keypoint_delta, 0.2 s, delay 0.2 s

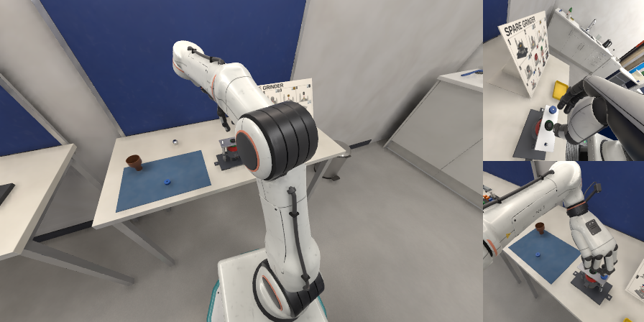R -29 393 588, 0 100 0, 99 0 10, 36, tips 21 38 177, 34 95 178, 9 95 178, -14 57 93, -30 55 84. Camera 592, 0 72 70, 100 0 0

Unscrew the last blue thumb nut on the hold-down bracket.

R531525516497500511506500489t500499500i500500500m500500500r500500500l500500500
